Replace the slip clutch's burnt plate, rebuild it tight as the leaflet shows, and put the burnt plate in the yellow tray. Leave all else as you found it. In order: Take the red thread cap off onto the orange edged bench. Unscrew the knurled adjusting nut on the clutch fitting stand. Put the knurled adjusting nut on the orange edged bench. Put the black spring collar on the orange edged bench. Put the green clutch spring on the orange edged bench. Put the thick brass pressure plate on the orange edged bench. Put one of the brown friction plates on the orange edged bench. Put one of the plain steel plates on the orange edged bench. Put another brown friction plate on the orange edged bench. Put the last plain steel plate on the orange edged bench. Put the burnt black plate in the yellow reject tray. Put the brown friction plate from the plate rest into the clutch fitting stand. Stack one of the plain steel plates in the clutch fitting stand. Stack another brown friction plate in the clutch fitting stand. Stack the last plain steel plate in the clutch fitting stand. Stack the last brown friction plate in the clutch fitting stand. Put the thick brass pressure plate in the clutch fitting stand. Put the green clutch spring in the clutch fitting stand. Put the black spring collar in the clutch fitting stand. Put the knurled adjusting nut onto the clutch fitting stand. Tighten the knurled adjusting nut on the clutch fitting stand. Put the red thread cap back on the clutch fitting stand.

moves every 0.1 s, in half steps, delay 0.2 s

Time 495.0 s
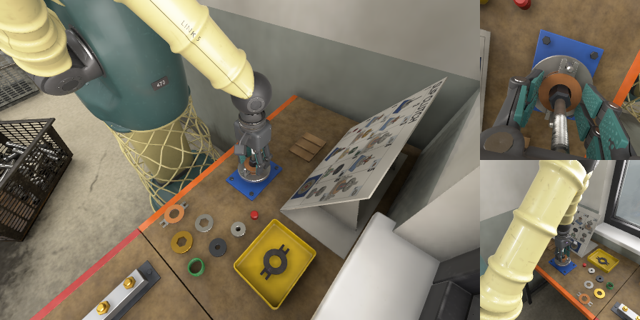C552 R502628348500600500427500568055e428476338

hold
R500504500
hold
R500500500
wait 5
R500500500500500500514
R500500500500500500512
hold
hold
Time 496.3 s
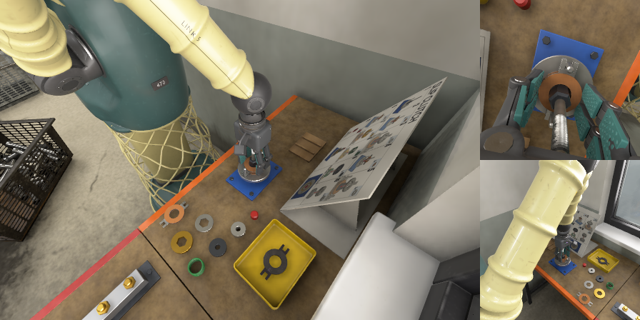C552 R502628348500600500427500568060e428476338

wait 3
R500496500
R500494502
hold
hold
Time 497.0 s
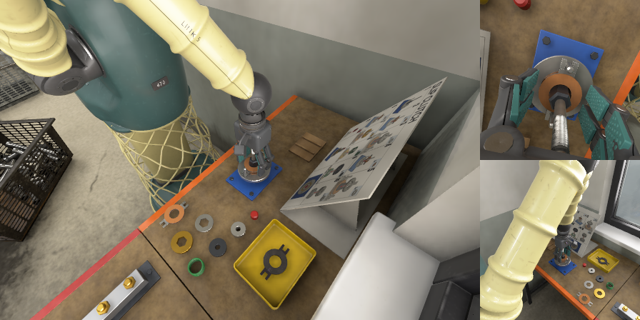C552 R502628348500600500427500568068e428476338

hold
R500492498
R500480498
R498466500
R498456502
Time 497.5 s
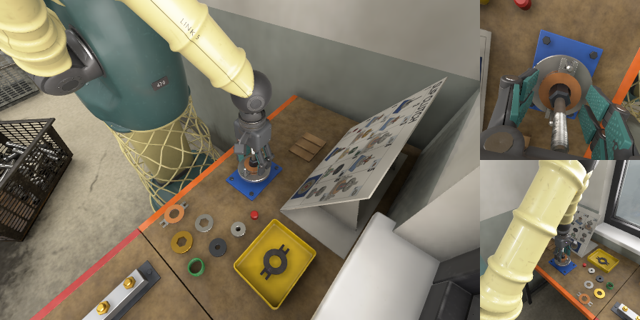C552 R503627348500600500427500568068e427475338

R500448502
R500444500
R500442500
R498444498
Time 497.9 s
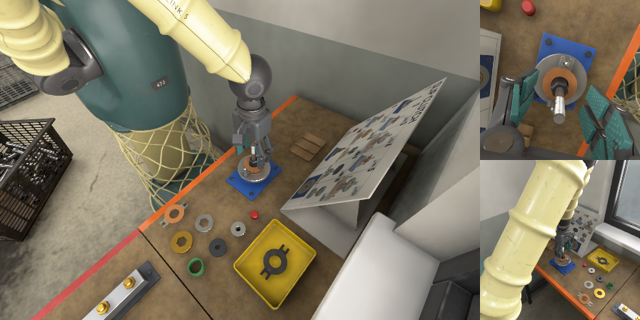C552 R502616348500600500427500568068e419470339

R489452489
R479462481500500502503
R468480468
R458498457500500500496
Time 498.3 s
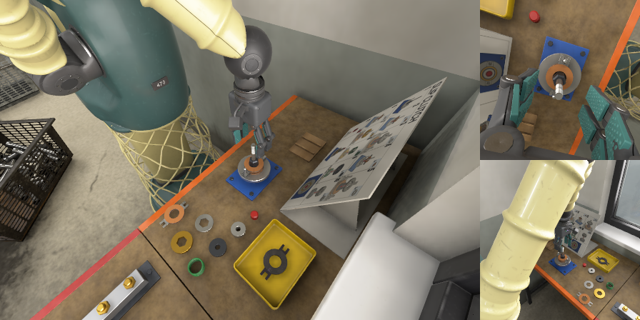C552 R500605346500600500427500568068e410466338

R453512451
R453522449
R451532447
R449538445
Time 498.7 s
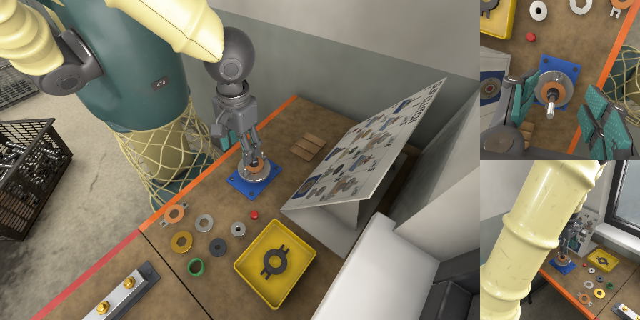C552 R491605336500600500427500568065e401466333

R447542445e474516462
R445546447
R449544447
R453542449
